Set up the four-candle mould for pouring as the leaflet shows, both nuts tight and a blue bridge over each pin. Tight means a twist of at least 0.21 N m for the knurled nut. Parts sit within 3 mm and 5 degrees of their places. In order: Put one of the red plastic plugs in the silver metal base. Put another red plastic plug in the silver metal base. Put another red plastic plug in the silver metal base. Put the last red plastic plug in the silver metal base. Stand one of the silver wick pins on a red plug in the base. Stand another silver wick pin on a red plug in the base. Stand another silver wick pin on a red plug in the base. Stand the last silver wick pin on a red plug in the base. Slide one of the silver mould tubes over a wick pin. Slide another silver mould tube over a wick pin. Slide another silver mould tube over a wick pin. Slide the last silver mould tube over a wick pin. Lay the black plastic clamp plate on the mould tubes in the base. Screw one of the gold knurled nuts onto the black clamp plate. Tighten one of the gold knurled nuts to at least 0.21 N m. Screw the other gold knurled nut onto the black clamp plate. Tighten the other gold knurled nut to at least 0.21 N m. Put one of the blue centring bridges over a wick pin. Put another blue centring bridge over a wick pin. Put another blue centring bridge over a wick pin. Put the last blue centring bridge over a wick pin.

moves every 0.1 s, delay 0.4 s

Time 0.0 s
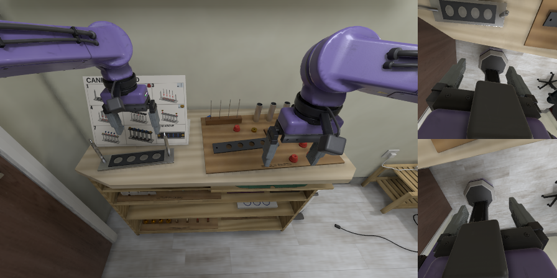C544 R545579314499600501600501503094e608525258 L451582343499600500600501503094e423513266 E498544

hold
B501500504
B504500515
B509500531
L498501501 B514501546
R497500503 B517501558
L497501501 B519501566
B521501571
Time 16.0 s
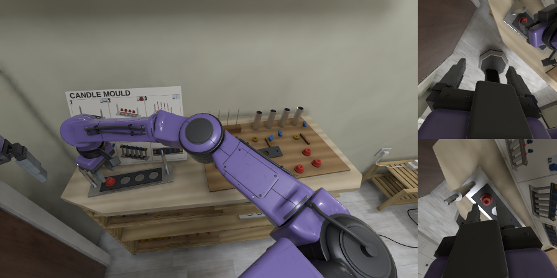C543 R409630341486599504530500595039e498565320 L398582299499600500583501556094e416513219 E466543

Re492480484
R500499501e491482483
Re491484482
Re491487482
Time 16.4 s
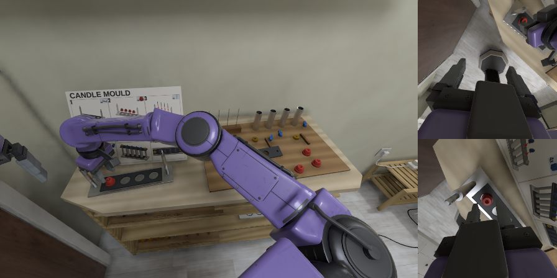C543 R409630341486599504530500595039e496561317 L398582299499600500583501556094e416513219 E466543

R500499501
hold
hold
hold
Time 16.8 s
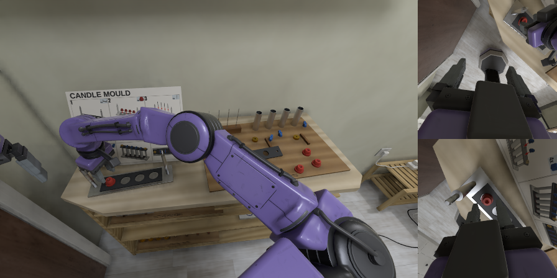C543 R409630341486599504530500595039e493556311 L398583299499600500583501556094e416513219 E466543

hold
R509499499500504500500
R518499497499509499500
R531498496499516499500
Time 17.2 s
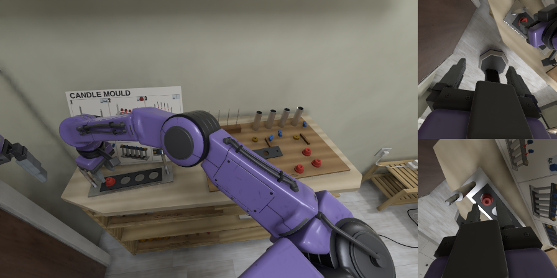C543 R409630341486599504530500595039e492555310 L398582299499600500583501556094e416513219 E466543

R542497494499521498500
R548497493499524498500
R551497492499525498500
R552498492498526498500
R553498492498526498504
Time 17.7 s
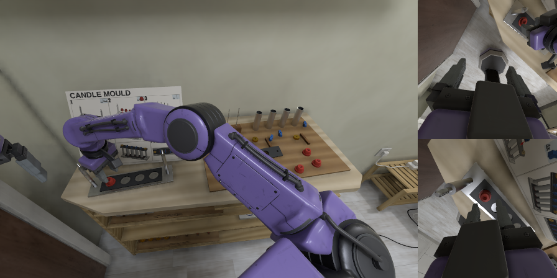C543 R414630340487599505540500592039e497546310 L398583299499600500583501556094e416513219 E466543

R553498492498526498500
R554498493498526498497
R553498493498527498500
R553498494497527498500
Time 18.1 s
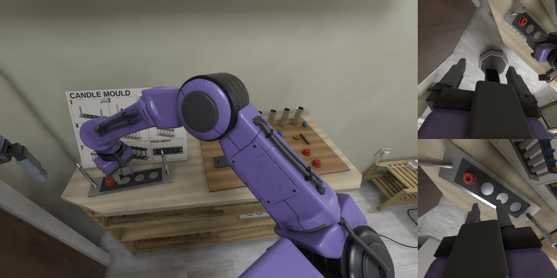C543 R430629338490599507563500578039e505532307 L398582299499600500583501556094e416513219 E466543

R553499496497527498500
R553499498497526498500
R553499499498526498500
R552499500498526499504
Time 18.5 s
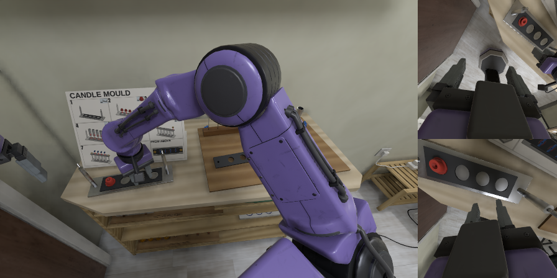C543 R446628336494600508582501557039e512523302 L398582299499600500583501556094e416513219 E466543

R551499501498527499500
R551499503497527499497
R551499504497526499500
R551499505497526499500
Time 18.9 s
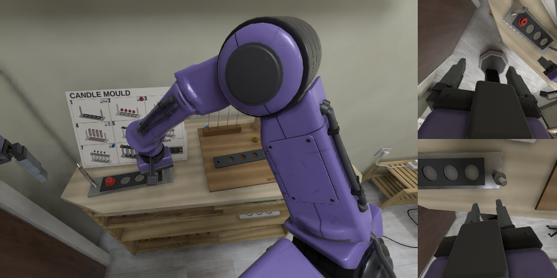C543 R463628335497600506595501531039e519517298 L398582299499600500583501556094e416513219 E466543

R551499506498526500500
R551499507498526500500
R550499507498526500500
R549499508497526500500
